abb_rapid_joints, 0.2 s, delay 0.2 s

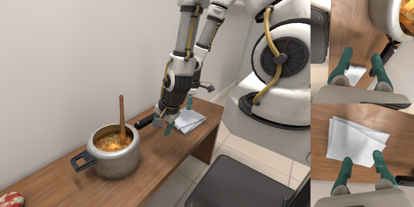R joints -11 45 9 119 -12 17 2, 376 -59 114, -1 5 -100, -44 90 5, 44. L joints -15 34 -15 144 -23 -16 -59, 342 190 141, 29 2 -96, 96 6 29, 40. Torso joints 430. Camera 54 533 488, 59 -64 -49, -74 -67 -1
T_ROB_R: MoveAbsJ [-10.8,45.0,8.7,119.0,-11.8,16.6,2.3], vmax, fine, tool0;
T_ROB_R: g_MoveTo 43.9;
T_ROB_L: MoveAbsJ [-14.7,34.1,-15.1,144.4,-23.4,-15.8,-59.5], vmax, fine, tool0;
T_ROB_L: g_MoveTo 39.7;
Set_torso [429.7];

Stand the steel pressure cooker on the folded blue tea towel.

T_ROB_R: MoveAbsJ [-18.3,45.4,9.3,112.0,-16.5,23.9,-0.6], vmax, fine, tool0;
T_ROB_R: g_MoveTo 47.9;
T_ROB_L: MoveAbsJ [-9.5,36.1,-29.5,146.6,-24.3,-31.2,-69.3], vmax, fine, tool0;
T_ROB_L: g_MoveTo 49.7;
Set_torso [430.8];
